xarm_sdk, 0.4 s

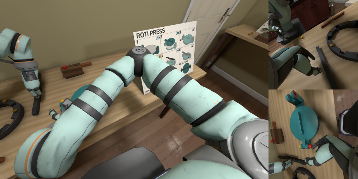R 383 136 98, 82 54 -18, 2 -34 -94, 21, tips 13 16 104, 13 63 105, 5 36 62. L 553 249 53, 14 31 -94, 95 23 22, 19, tips 12 -17 105, 13 -61 105, 5 -36 62. Base. Camera 159 -32 437, 54 -29 -79, -39 -92 7
right.set_servo_cartesian([382.9, 135.5, 97.9, -100.9, -17.0, -53.6])
right.set_gripper_position(223)
right.move_thumb(12.8, 15.8, 104.1)
right.move_index(13.2, 62.7, 105.0)
right.move_middle(5.1, 36.5, 62.2)
left.set_servo_cartesian([553.4, 249.1, 53.2, 166.7, -15.0, 107.4])
left.set_gripper_position(199)
left.move_thumb(12.1, -17.2, 104.9)
left.move_index(12.9, -61.2, 105.1)
left.move_middle(5.4, -36.1, 62.0)
base.move(0.0, 0.0, 0.0)

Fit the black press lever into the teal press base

right.set_servo_cartesian([383.0, 135.7, 97.8, -100.9, -17.0, -53.6])
right.set_gripper_position(226)
right.move_thumb(13.0, 15.7, 104.1)
right.move_middle(5.1, 36.5, 62.3)
left.set_servo_cartesian([562.6, 255.4, 52.6, 166.4, -13.4, 90.4])
left.set_gripper_position(198)
left.move_thumb(12.3, -17.2, 104.9)
left.move_index(12.6, -60.4, 105.2)
left.move_middle(5.3, -36.2, 61.4)
base.move(0.0, 0.1, 0.0)
